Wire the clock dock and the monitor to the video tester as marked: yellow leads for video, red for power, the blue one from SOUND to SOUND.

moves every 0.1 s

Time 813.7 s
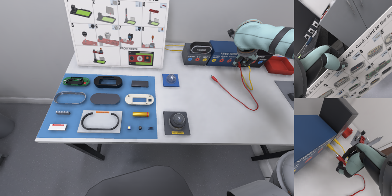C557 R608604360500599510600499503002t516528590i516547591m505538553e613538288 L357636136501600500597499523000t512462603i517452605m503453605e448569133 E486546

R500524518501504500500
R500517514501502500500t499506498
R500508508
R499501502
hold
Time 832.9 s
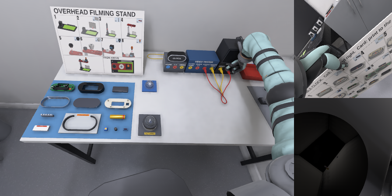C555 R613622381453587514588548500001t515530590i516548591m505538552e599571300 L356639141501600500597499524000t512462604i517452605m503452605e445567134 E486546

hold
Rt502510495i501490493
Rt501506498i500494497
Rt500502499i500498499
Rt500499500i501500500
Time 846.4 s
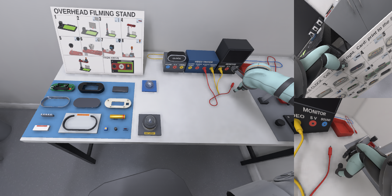C555 R618624353492599514592502538012t514523590i515557591m506537562e624562268 L356639141501600500597499524000t512462604i517452605m501453605e445568134 E486546

R489482520500493498500
R489498519500493498500
R492506513500495498500
hold
hold
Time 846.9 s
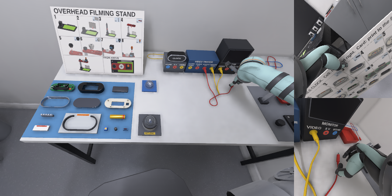C555 R614623359494599513589500546012t514523590i515557591m506537562e622566273 L356639141501600500597499524000t512462604i517452605m501453605e445568134 E486546

hold
hold
R499499501
R499496504501500500500
R498489512505501499500e496510504
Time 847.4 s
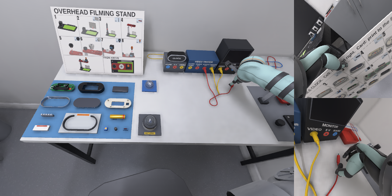C555 R614622361494599515589499546012t514523590i515557591m506537562e621566274 L356639141501600500597499524000t512462604i517452605m501453605e445568134 E486546

R496480523509504498500e490523508
R497472530513508497500e482533513
R501466531516514497500e474539517
R506465525516520498500e464544521
R511472515514526500500e455545523 Lt503474486m503511494
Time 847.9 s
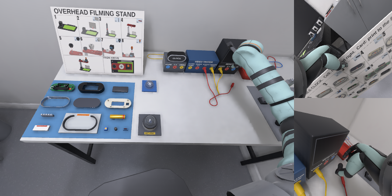C555 R614607375502593537596488525012t514523590i515557591m506537562e610584282 L356639141501600500597499524000t512462604i517452605m501453605e445568134 E486546

R514486503511531502500e446542524
R513503491507534504500e440537522
R508519481504536506500e439530519 Lm500510495
R501530476501535507500e441523515
R495535474498531506500e446516511
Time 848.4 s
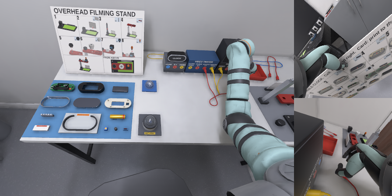C555 R620613368518590539591500459012t514523590i515557591m506537562e580602292 L356639141501600500597499524000t512462604i517453604m505452605e445567134 E486546

R490534476496524504500e456510507
R489526482495516502500e469505504
R493514490497509500500e483501503
R498504495499504500500
R501499498499501500500
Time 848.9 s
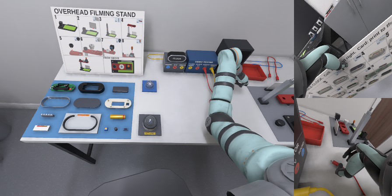C555 R617623361523592531580500441012t514523590i515557591m506537562e565605294 L356639141501600500597499524000t512462604i517453604m505452605e445568134 E486546

hold
Lt504474485
hold
hold
hold
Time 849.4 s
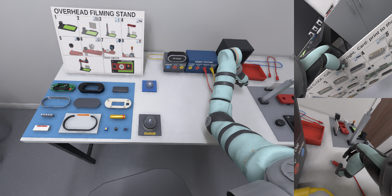C555 R617623362523593530580500441012t514523590i515557591m506537562e565605294 L356639141501600500597499524000t512462604i517453604m505452605e445568134 E486546

R501499499
hold
hold
R501506502
R502513504501501500500
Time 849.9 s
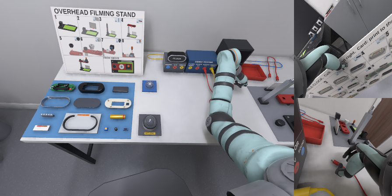C555 R617625362523593530580500440012t514523590i515557591m506537562e566605294 L356639141501600500597499524000t512462604i517453604m505452605e445568134 E486546

R502514503 Lt505474485
R501512501
R500509500
R500506500
R500503499
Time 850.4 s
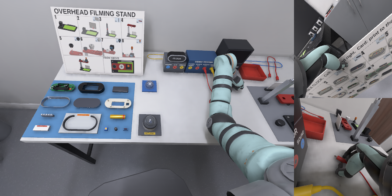C555 R617631363523592531580500440012t514523590i515557591m506537562e566605294 L356639141501600500597499524000t512462604i517453605m505452605e445568134 E486546

hold
hold
hold
Rt500505500i500495500
hold
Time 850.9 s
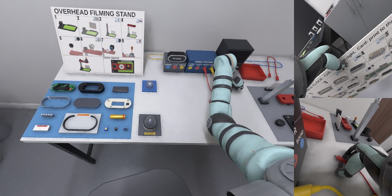C555 R617631363523592531580500440009t514524590i515554591m506537562e566605293 L356639141501600500597499524000t512462604i517453605m505452605e445568134 E486546

hold
R501500500i500495500
hold
Rt500501500i501495500
R501499500t500498500i500499500 Lt506474485m499511494
